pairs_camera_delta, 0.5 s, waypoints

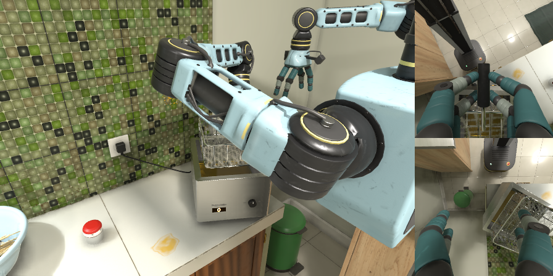R 297 -167 897, 1 89 46, -82 27 -50, 112, tips 19 -66 131, 19 66 131, -19 66 131, -19 -66 131. L 100 -14 749, 6 100 6, -99 7 -9, 14, tips 19 14 130, 19 -15 130, -19 -13 131, -19 12 131. Camera 726, -1 -89 -46

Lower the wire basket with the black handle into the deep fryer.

R: position x=+0 y=+0 z=+0 rotation rx=+0.1 ry=+0.0 rz=+0.0 thumb thumb_x=+0 thumb_y=+0 thumb_z=+0 index index_x=+0 index_y=+0 index_z=+0 middle middle_x=+0 middle_y=+0 middle_z=+0 ring ring_x=+0 ring_y=+0 ring_z=+0 | L: position x=-1 y=+87 z=+46 rotation rx=+0.6 ry=+0.2 rz=-0.6 grip=-14 thumb thumb_x=+0 thumb_y=-20 thumb_z=-9 index index_x=+1 index_y=+33 index_z=-18 middle middle_x=+0 middle_y=+33 middle_z=-22 ring ring_x=+0 ring_y=-32 ring_z=-21
